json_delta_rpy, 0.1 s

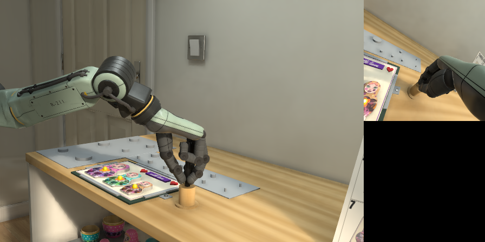R 317 -690 869, 9 -11 -99, 77 -62 14, 0, tips 22 50 148, 31 65 150, 7 66 150, -13 52 67. Camera -414 -1090 1140, 86 48 -18, 49 -87 3

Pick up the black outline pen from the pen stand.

{"arm": {"thumb": {"thumb_x": -0.1, "thumb_y": -1.8, "thumb_z": -0.1}, "index": {"index_x": -0.1, "index_y": 1.7, "index_z": 0.2}, "middle": {"middle_x": 0.0, "middle_y": 1.1, "middle_z": -0.1}}}
